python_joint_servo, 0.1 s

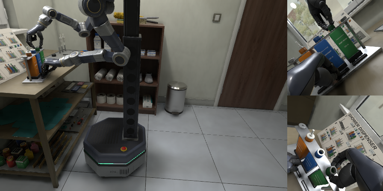R joints 28 54 -68 99 42 -77 20, 511 -26 938, 2 1 -100, 82 57 2, 22, tips 15 28 124, 24 64 126, 6 65 125, -10 40 62, -21 39 56. L joints 29 -28 -44 98 -86 -15 71, 438 51 790, 58 -2 -82, -82 2 -58, 0, tips 12 -48 121, 21 -48 125, 4 -53 127, -12 -47 121, -28 -49 110. Torso joints 578. Base. Camera -144 1173 1199, -5 -89 -45, -100 3 5
right.servo_j([0.494, 0.948, -1.188, 1.721, 0.727, -1.342, 0.348])
right.gripper.move(0.022)
right.move_thumb(0.015, 0.028, 0.124)
right.move_index(0.024, 0.064, 0.126)
right.move_middle(0.006, 0.065, 0.125)
right.move_ring(-0.010, 0.040, 0.062)
right.move_little(-0.021, 0.039, 0.056)
left.servo_j([0.507, -0.492, -0.769, 1.709, -1.507, -0.255, 1.236])
left.gripper.move(0.000)
left.move_thumb(0.012, -0.048, 0.121)
left.move_index(0.021, -0.048, 0.125)
left.move_middle(0.004, -0.053, 0.127)
left.move_ring(-0.012, -0.047, 0.121)
left.move_little(-0.028, -0.049, 0.110)
torso.move(0.578)
base.move(0.000, 0.000, 0.000)

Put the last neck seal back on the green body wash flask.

right.servo_j([0.492, 0.942, -1.192, 1.715, 0.720, -1.334, 0.346])
right.gripper.move(0.007)
right.move_thumb(0.015, 0.031, 0.123)
right.move_index(0.024, 0.063, 0.125)
right.move_middle(0.006, 0.064, 0.124)
right.move_ring(-0.010, 0.041, 0.061)
left.servo_j([0.509, -0.491, -0.768, 1.702, -1.505, -0.256, 1.235])
left.move_thumb(0.016, -0.047, 0.122)
left.move_index(0.021, -0.043, 0.124)
left.move_middle(0.004, -0.047, 0.124)
